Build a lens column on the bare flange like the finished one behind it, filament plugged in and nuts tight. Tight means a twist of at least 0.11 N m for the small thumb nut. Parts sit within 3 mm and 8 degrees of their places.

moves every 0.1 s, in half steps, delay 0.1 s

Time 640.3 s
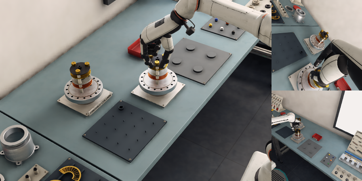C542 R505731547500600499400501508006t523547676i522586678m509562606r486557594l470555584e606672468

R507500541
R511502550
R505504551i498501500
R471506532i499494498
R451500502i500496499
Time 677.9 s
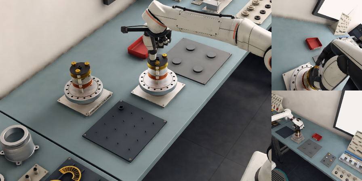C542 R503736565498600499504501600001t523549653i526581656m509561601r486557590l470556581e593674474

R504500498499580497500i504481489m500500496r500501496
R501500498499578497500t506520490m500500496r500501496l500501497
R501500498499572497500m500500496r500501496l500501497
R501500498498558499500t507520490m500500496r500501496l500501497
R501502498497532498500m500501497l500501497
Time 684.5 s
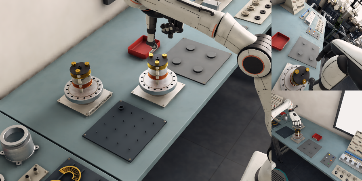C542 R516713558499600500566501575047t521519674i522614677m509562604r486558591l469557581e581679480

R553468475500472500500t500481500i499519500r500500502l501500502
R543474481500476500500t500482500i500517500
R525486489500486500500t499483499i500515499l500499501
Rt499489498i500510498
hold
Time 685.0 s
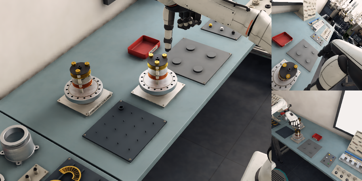C542 R528705553498600500546501589092t522490676i521643678m509562605r486557594l470556584e599673470

hold
Rt500499500i500501500
hold
hold
hold
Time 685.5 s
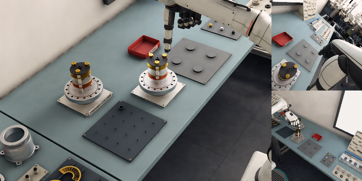C542 R528705553498600500546501589100t521484675i521649676m509562605r486557594l469556584e599673470

hold
hold
hold
hold
hold
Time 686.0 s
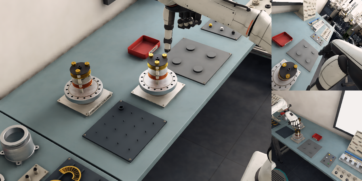C542 R528705553498600500546501589100t521484675i521648676m509562605r486557594l469556584e599673470

hold
hold
hold
hold
hold
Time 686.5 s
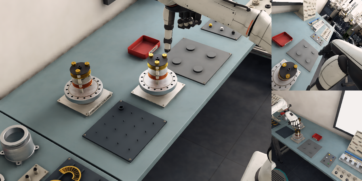C542 R528705553498600500546501589100t521484675i521648676m509562605r486557594l469556584e599673470

done
